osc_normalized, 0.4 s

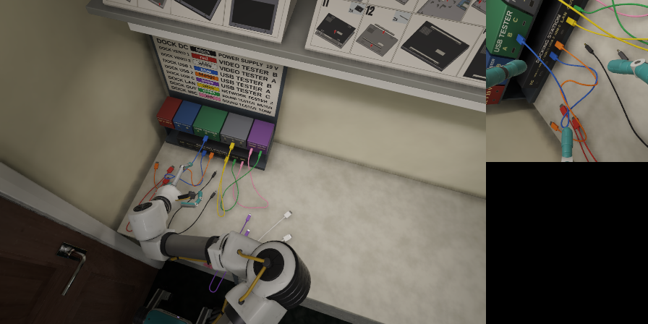R 607 -1 203, 70 8 -71, -72 0 -70, 110, tips 0 -61 200, 53 31 200, -53 31 200. Base. Camera 300 -313 1097, 44 15 -88, 34 -94 1

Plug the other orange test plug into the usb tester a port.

[-0.069, 0.002, -0.012, -0.039, 0.028, -0.015, -0.26, 0.000, 0.000, 0.000, 0.000, 0.000, 0.000, 0.000, 0.000, 0.000, 0.000, 0.000, 0.000]
